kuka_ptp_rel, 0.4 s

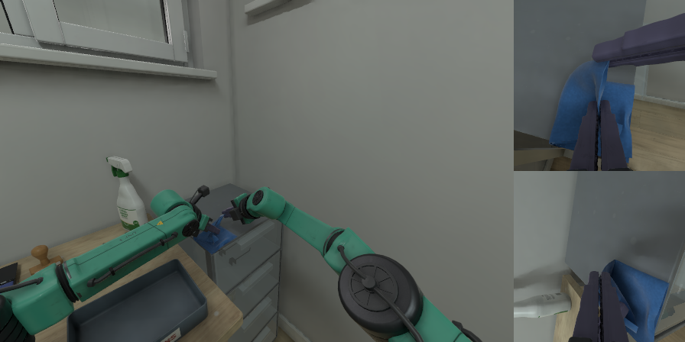R joints 97 -2 -128 26 -17 28 39, 726 93 961, 63 56 -53, -30 -45 -84, 2. L joints 85 37 -81 80 72 -54 -161, 691 129 918, 60 -30 -74, -45 -89 0, 3. Torso joints 649. Camera 148 -1 1323, 94 -2 -34, -2 -100 0

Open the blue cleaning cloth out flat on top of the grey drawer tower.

R: PTP_REL {A1 -0.38, A2 -0.58, A3 -0.11, A4 -1.25, A5 0.32, A6 0.60, A7 -0.31}
R: GRIP(16.0)
L: GRIP(0.0)
